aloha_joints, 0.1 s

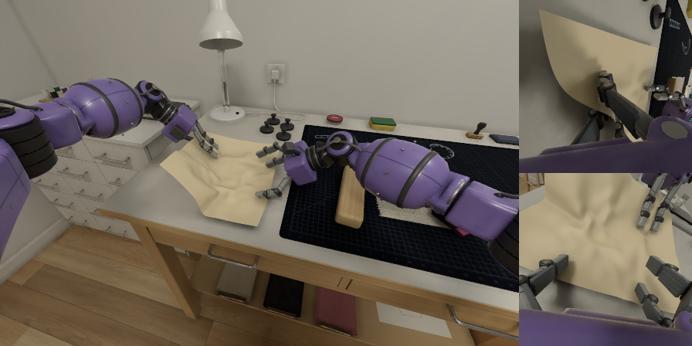R joints 96 43 -65 75 -58 46 -72, 665 150 21, -1 84 -54, 97 14 19, 128. L joints 94 73 -69 51 -45 70 11, 748 339 35, 24 -61 -76, 27 -71 65, 0. Torso joints 393. Camera 197 22 429, 75 21 -63, 26 -96 0
[1.647, 1.282, -1.200, 0.898, -0.790, 1.226, 0.191, 0.00, 1.669, 0.745, -1.130, 1.315, -1.020, 0.811, -1.262, 1.00, 0.393]

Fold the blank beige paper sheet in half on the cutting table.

[1.659, 1.284, -1.210, 0.906, -0.807, 1.225, 0.207, 0.00, 1.659, 0.746, -1.134, 1.309, -1.013, 0.807, -1.235, 1.00, 0.393]
